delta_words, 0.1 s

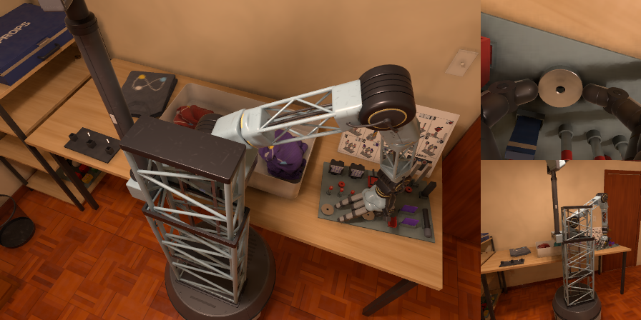R 530 1163 610, 0 100 0, -100 0 2, 50, tips 0 -38 163, 30 120 161, 0 35 163, -30 122 159. Base. Camera 1181, 0 79 61, 100 0 0

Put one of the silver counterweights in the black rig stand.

R down 3 open 4t500499499i500505496m500503500r500502498 B500500500
